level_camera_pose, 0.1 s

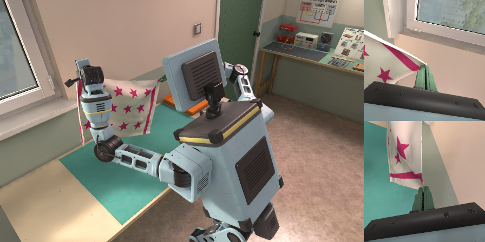R -137 703 1424, -79 60 12, -44 -70 56, 2. L -471 466 1063, -55 22 80, -12 -97 19, 2. Base. Camera 1091, -1 58 81, 100 2 0
R466676606421560512456430556002 L382616516445522580488403519002 B500500500

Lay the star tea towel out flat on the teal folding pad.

R465673611421558520459426553003 L379621518438524575485403519004
